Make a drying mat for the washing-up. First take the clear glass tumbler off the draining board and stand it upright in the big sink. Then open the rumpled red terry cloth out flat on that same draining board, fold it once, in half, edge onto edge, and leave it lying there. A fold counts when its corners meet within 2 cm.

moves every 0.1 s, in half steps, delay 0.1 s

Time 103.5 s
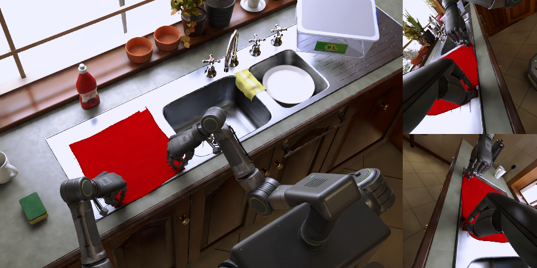C554 R495874487498600500404498473000t517552648i518576650m508552589r488548579l474546571e572868454 L442874449502600501437502422000t518451648i518423650m507448588r488452578l475454571e447863364

Rt503518492i504477492m500500496r500500497l501501498 Lt500497500
Rt505530484i507465485r500500496l501500497 Lt500497500
Rt505533482i507463482m500500496l501501497 Li501504499
Ri507464483m500500496r500500496l501500497 Lt502487495i503518495m500500498r500500498l500500499
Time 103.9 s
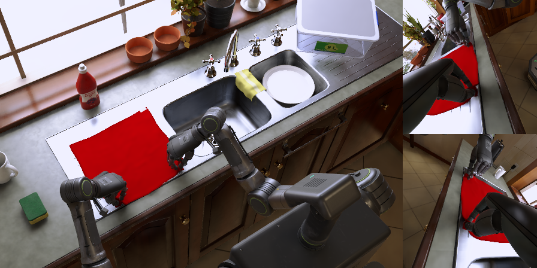C554 R495874487498600499404498474000t518555646i518573649m508552585r488548576l475547568e572869454 L442874449502600502437502422000t518447648i518423650m507448588r488452578l475454571e447863364

Rm500500496l501501497 Lt503475488i505531489m500500496r500500496l501500497
Rm500500496r500500497l500500497 Lt504468481i507538482
Rm500500496r500501497l500500497 Lm500500496r500500497l501499497
Rr500501497l500500497 Li507536483m500500496r500500497l501499497
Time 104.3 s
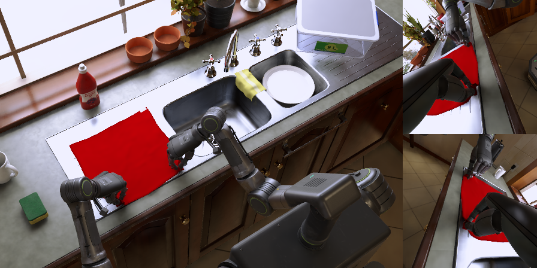C554 R495874487498600499404498474000t518555646i519573649m508553580r488548572l475548565e572869454 L442874449502600502437502422000t518445647i518427649m507448585r488452575l475454568e447863364

Rm500500497r500501497l500501497 Lt504468482r500500497l501499497
Rm500500497r500501497 Lm500500496r500500497l500499497
Rm500501497 Lm500500496r500499497l500500497
Rr499501498l500501499 Lr500499497l500500497
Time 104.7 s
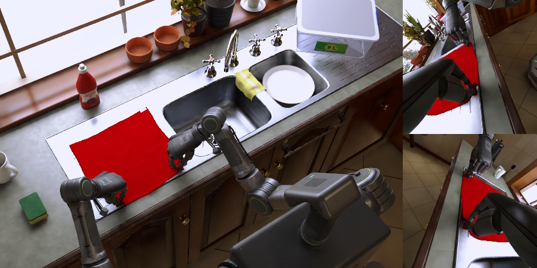C554 R495874487498600499404498474000t518555646i519573649m508553576r489549568l474548561e572869454 L442874449502600502437502422000t518445646i519427649m508447580r489452571l475452564e447863364

Rr499502499 Lm500500497r499499497l500499498
R503498505500500500500l500501499 L497496499500500500500m500499497
R499482513498500504500 L493480507503500498500r499499498l500499499
R493460522497500509500r500501499 L487460516507500496500m500499498r500498499l500499499
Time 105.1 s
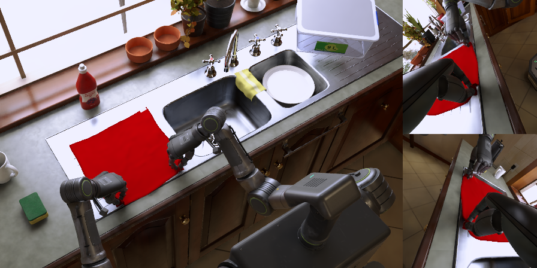C554 R495874488497600499404497474000t518555646i519573649m508554575r488551567l474550560e572869454 L442874450502600502437503422000t518445646i519427649m508447576r488451568l474451561e447863364

R487438528497500514500 L483438525509500492500r500498499
R486432530497500514500 L483432528511500491500
R488438525497500514500 L486438526511500491500
R491454520498500511500 L490454518508498495500
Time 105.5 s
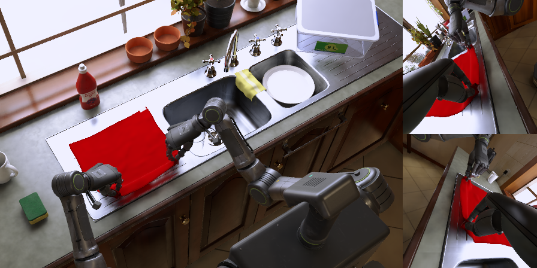C554 R492865492491600497404490473000t518556646i519573649m508554575r488551566l474550560e572865461 L439865454507599507437510423000t518445646i519427649m508446574r488449567l474450561e443857366

L495474510
hold
L502494499
hold
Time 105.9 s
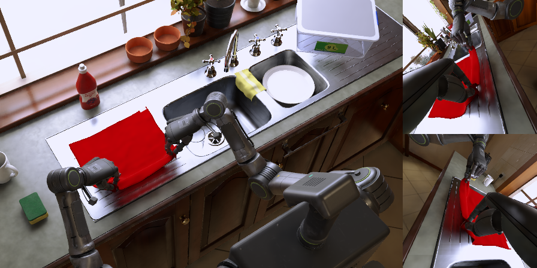C554 R491861494487599496405486474000t518556646i519573649m508554575r488551566l474550560e573862466 L438860456509599510438513423000t518445646i519427649m508446574r488449567l474450561e440854368

hold
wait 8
R493484514499508503500 L493486514503494498500
R481470534499514506500 L480472532505486497500
R468454554498522508500 L467454552508476497500
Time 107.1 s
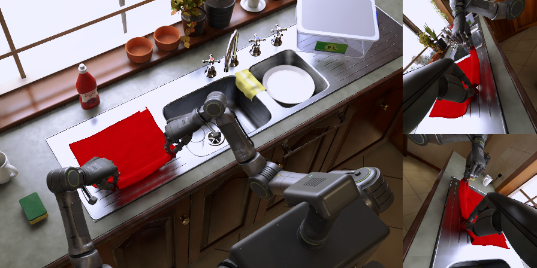C554 R490859495486599496404485476000t518556646i519573649m508554575r488551566l474550560e573862466 L437859457509599511440514422000t518445646i519427649m508446574r488449567l474450561e440854368

R459450569499528510500 L458448568509470496500
R453456581499532510500 L451454579509464496500
R448472584499534510500 L449472583509464496500
R448500582501532504500 L451500582504466499500
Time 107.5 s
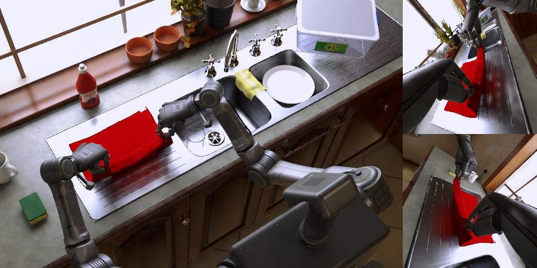C554 R482852507481598498402481492000t518556646i519573649m508554575r488551566l474550560e571855473 L429852470510598517455520413000t518445646i519427649m508446574r488449567l474450561e437848373

R450524578502528499500 L454524580499470503500
R453544571502526496500 L458544575496474505500
R457556566502524496500 L462556570496476505500
R462560558502522496500 L465560563496478505500
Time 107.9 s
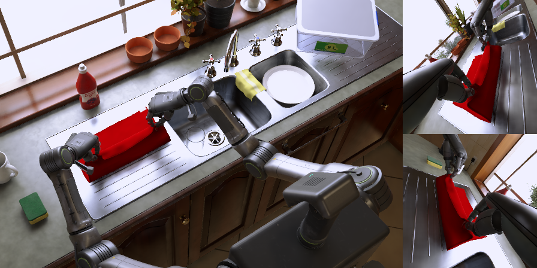C554 R472856521482598500402482509000t517556646i519573649m508554575r488551566l474550560e568848478 L420856483507598518471519406000t518445646i519427649m508446574r488449567l474450561e440845383

R466558553502518496500 L468558557496482505500
R473550544502512496500 L476548547498488504500
R481542534502508499500 L481540534498492504500
R486534526 L487534528
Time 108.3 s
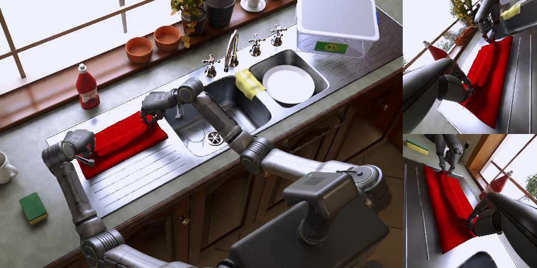C554 R466866530485599502403485518000t517556646i519573649m508554575r488551566l474550560e564843479 L414866493504599516480516403000t518445646i519427649m508446574r488449567l474450561e443843391

R490530521 L490530521
R494520513 L494520513
R499510506
hold
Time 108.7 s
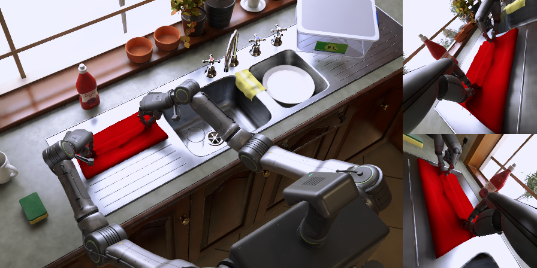C554 R463872534485599502403485519000t517556646i519573649m508554575r488551566l474550560e563841480 L411872497503599515481515403000t518445646i519427649m508446574r488449567l474450561e445842395

hold
hold
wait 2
R503498498
hold
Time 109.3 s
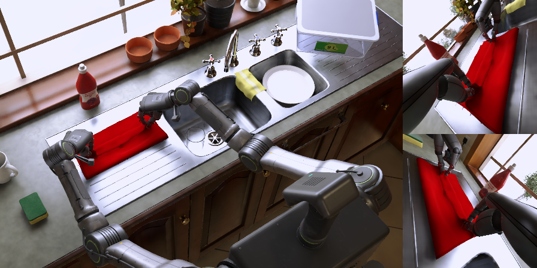C554 R463872534485599503403485519000t517556646i519573649m508554575r488551566l474550560e563841480 L411872497503599515481516403000t518445646i519427649m508446574r488449567l474450561e445842395

hold
R499496506 L499498506
R493496514 L495498510
R488496522 L493496514
R488498525 L491498515
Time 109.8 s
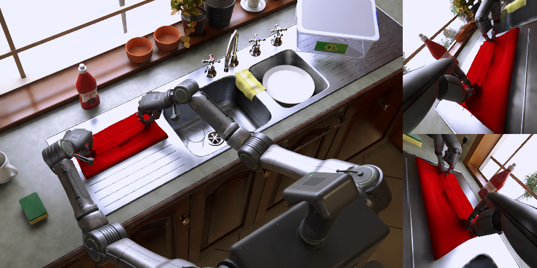C554 R462872535485599502403485519000t517556646i519573649m508554575r488551566l474550560e562839481 L411872498503599515481516403000t518445646i519427649m508446574r488449567l474450561e445841396

R489496524 L491498515
R490496521501498502500 L493496514
R494494513
R500496507
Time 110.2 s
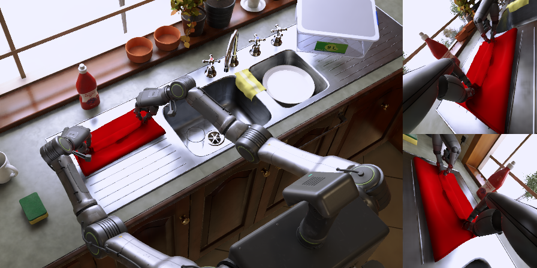C554 R459872540485599502403485518000t517556646i519573649m508554575r488551566l474550560e559832484 L408872501503599515481515403000t518445646i519427649m508446574r488449567l474450561e445837399

L502496499
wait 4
R505496497
hold
hold
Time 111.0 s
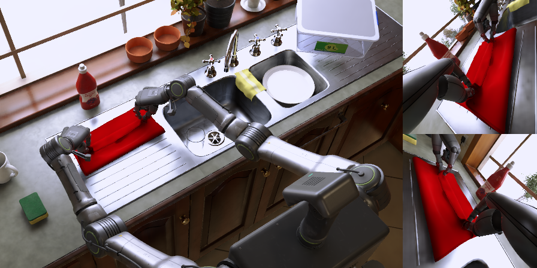C554 R459872540484599503403484518000t517556646i519573649m508554575r488551566l474550560e559830484 L408872501503599515481516403000t518445646i519427649m508446574r488449567l474450561e445836399

hold
R509474492 L506472494502502499500
R513448487501496502500 L510446489
R517420479501494502500 L516420480503506501500
R524408470501492502500 L522408471504508499500
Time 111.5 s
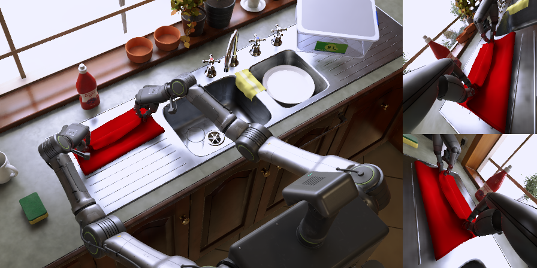C554 R460867539484599503403484517000t517556646i519573649m508554575r488551566l474550560e560831484 L409867500503599516480516403000t518445646i519427649m508446574r488449567l474450561e444836399

R531404456501488504500 L528406458504514499500
R539410443499482506500 L533410448505518497500
R550420430499478506500 L541420435505520497500
R555430423499478506500 L546430427505520497500
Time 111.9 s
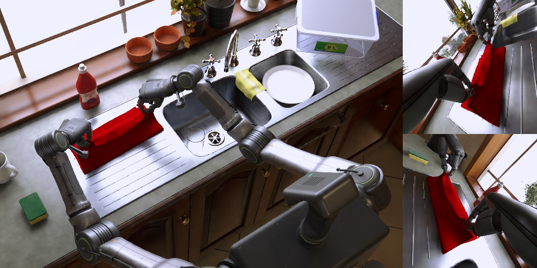C554 R465851532481598503402481509000t517556646i519573649m508554575r488551566l474550560e563835485 L413851493505598519472520406000t518445646i519427649m508446574r488449567l474450561e440836394

R556446418499480506500 L551446424505520497500
R556460418498482504500 L552460423502518496500
R555480419498486501500 L551478424501516497500
R552492423497488499500 L551492424499512496500
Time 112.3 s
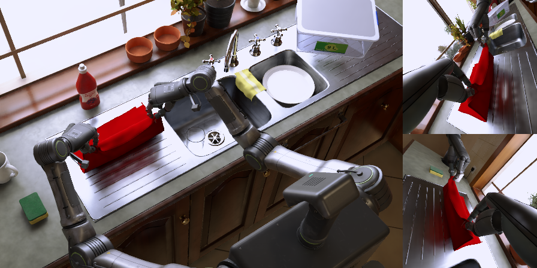C554 R474842518477597501403477499000t517556646i519573649m508554575r488551566l474550560e567843482 L422842481508597521462523410000t518445646i519427649m508446574r488449567l474450561e436838384

R552504423497488499500 L551504424499510498500
R551508424497488499500 L552510426499510498500
R546510432499490498500 L547510433499510498500
R538508444 L541508445
